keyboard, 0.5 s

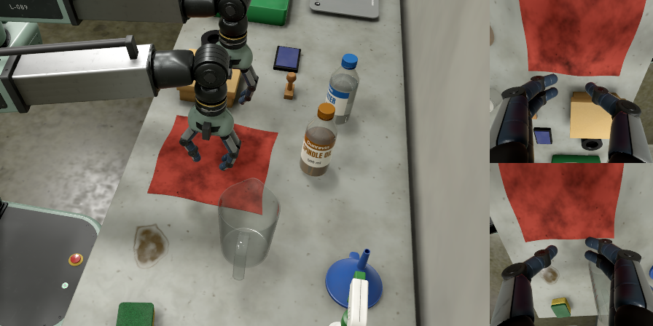R -22 868 775, 1 100 0, 98 -1 -18, 41, tips 0 -30 146, 12 29 147, -12 28 147. L 17 869 982, 1 100 0, -98 1 18, 41, tips 0 30 145, 12 -28 146, -12 -28 146. Camera 991, 4 75 66, 100 -6 0

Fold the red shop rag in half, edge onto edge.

R> d1 f37 l1 L> a1 f37
